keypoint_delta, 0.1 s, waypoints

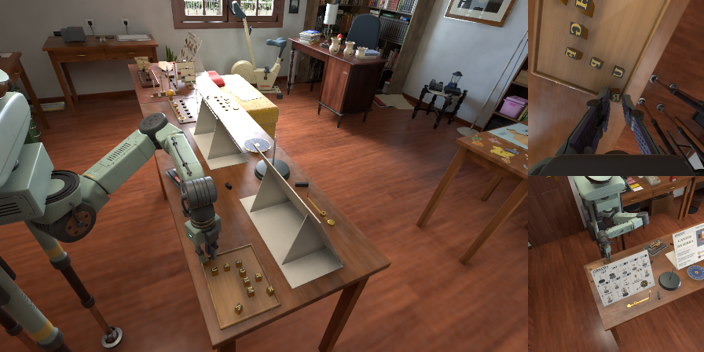R -130 693 513, 0 100 0, -70 0 -71, 20. Base. Camera 746, 4 60 80, 100 -6 0

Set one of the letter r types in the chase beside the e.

R500502500 B500500500
